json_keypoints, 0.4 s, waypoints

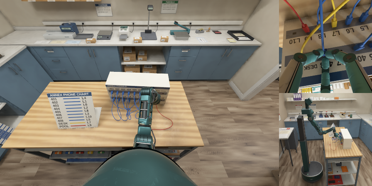R 632 -92 168, 73 1 -68, 45 74 50, 8, tips 0 -13 154, 7 4 151, -14 8 153. Base. Head 0 50. Camera 99 3 828, 65 0 -76, 0 -100 0
{"arm": {"points": [544.7, -93.0, 250.5, 625.8, -102.1, 161.4, 638.7, -81.0, 175.5], "thumb": [0.0, -13.5, 154.5], "index": [7.3, 4.2, 150.9], "middle": [-13.6, 7.9, 152.6]}, "base": [0.0, 0.0, 0.000], "head": [0.000, 0.872]}

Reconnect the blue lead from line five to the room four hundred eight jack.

{"arm": {"points": [544.6, -95.5, 246.1, 626.8, -105.0, 158.0, 639.4, -84.4, 172.0], "thumb": [0.0, -16.0, 155.6], "index": [-4.3, -2.4, 144.4], "middle": [-13.9, 7.9, 152.1]}, "base": [0.1, 0.0, -0.001]}
